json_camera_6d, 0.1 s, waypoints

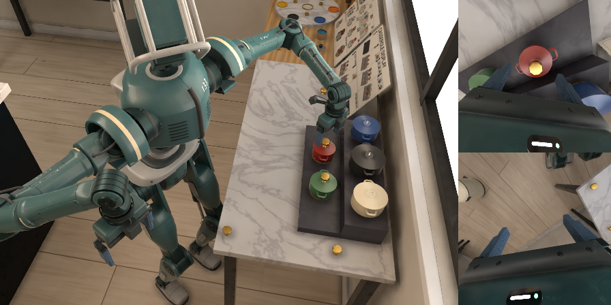R -230 207 930, -1 66 75, 63 -58 52, 110. L 362 -60 1485, -1 66 75, 77 -48 43, 90. Base. Camera 1216, 1 -66 -75
{"right": {"position": [-0.230, 0.207, 0.930], "rotation": [-0.778, -0.476, 0.410, 0.629, -0.581, 0.517], "gripper": 0.110}, "left": {"position": [0.362, -0.060, 1.485], "rotation": [-0.644, -0.578, 0.501, 0.765, -0.479, 0.430], "gripper": 0.090}, "base": [0.000, 0.000, 0.000]}

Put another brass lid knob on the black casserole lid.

{"right": {"position": [-0.230, 0.207, 0.930], "rotation": [-0.778, -0.476, 0.410, 0.629, -0.581, 0.517], "gripper": 0.110}, "left": {"position": [0.335, -0.049, 1.458], "rotation": [-0.712, -0.531, 0.459, 0.702, -0.531, 0.475], "gripper": 0.081}, "base": [0.000, 0.000, 0.000]}
